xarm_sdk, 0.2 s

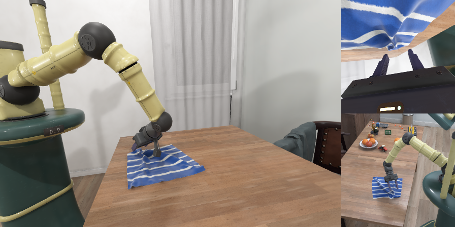R 346 299 57, -75 16 -64, -20 -98 -1, 52. Camera 847 -144 339, -57 80 -21, 82 57 -5
arm.set_servo_cartesian([346.1, 299.1, 57.4, -179.2, 50.2, -11.2])
arm.set_gripper_position(405)

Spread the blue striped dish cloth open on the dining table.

arm.set_servo_cartesian([354.1, 299.5, 68.9, -179.4, 50.1, -11.3])
arm.set_gripper_position(421)
